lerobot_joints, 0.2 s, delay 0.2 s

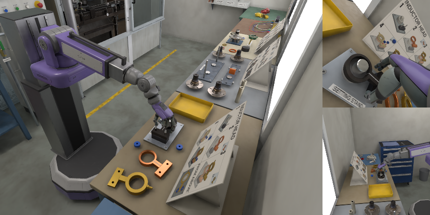R joints -1 81 64 -11 -44 3, 699 0 924, 0 -16 -99, 100 2 0, 69, tips 15 5 122, 23 89 123, 6 90 123, -8 31 78, -18 32 70. Torso joints 711. Camera 1012 -617 1594, -37 69 -62, 86 50 4
{"j1.pos": -1.4, "j2.pos": 80.8, "j3.pos": 64.1, "j4.pos": -10.8, "j5.pos": -44.0, "j6.pos": 2.8, "grip.pos": 75, "thumb_x.pos": 15.2, "thumb_y.pos": 5.0, "thumb_z.pos": 122.2, "index_x.pos": 23.4, "index_y.pos": 89.4, "index_z.pos": 122.8, "middle_x.pos": 6.5, "middle_y.pos": 89.6, "middle_z.pos": 122.9, "ring_x.pos": -8.4, "ring_y.pos": 31.2, "ring_z.pos": 78.2, "little_x.pos": -18.2, "little_y.pos": 32.0, "little_z.pos": 70.1, "t1.pos": 711.5}

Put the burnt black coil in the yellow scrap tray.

{"j1.pos": -1.5, "j2.pos": 80.1, "j3.pos": 65.3, "j4.pos": -10.9, "j5.pos": -43.3, "j6.pos": 3.1, "grip.pos": 47, "thumb_x.pos": 15.2, "thumb_y.pos": 16.6, "thumb_z.pos": 122.2, "index_x.pos": 23.4, "index_y.pos": 74.2, "index_z.pos": 123.1, "middle_x.pos": 6.5, "middle_y.pos": 75.5, "middle_z.pos": 122.9, "ring_x.pos": -8.4, "ring_y.pos": 31.1, "ring_z.pos": 77.8, "little_x.pos": -17.7, "little_y.pos": 32.0, "little_z.pos": 70.7, "t1.pos": 711.5}
